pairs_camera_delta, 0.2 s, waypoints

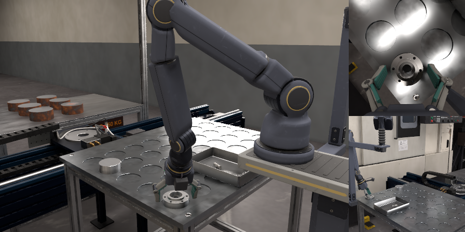R 4 230 873, -7 76 64, 99 -5 16, 93. Camera 456, -1 -97 -25

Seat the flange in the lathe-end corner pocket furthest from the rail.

position x=+0 y=+0 z=+0 grip=+3
